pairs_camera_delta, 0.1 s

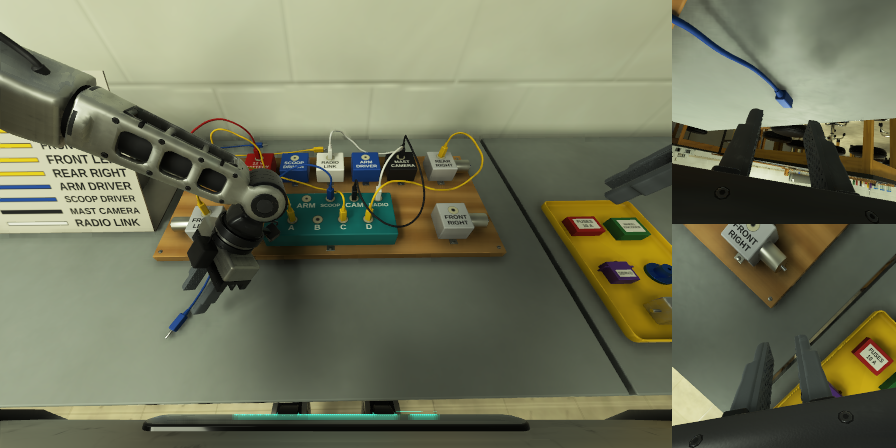R 395 -51 348, -26 44 86, 55 -67 50, 21. L -228 115 408, -60 75 27, 59 65 -48, 38. Base. Head 0 53. Camera 450, 0 -60 -80

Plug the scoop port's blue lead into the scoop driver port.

R: position x=+0 y=+0 z=+0 | L: position x=-15 y=+15 z=+3 rotation rx=+0.0 ry=-0.1 rz=-0.2 | base forward=+0 left=+0 turn_left=+0.0 | head pan=+0.0 tilt=-0.1
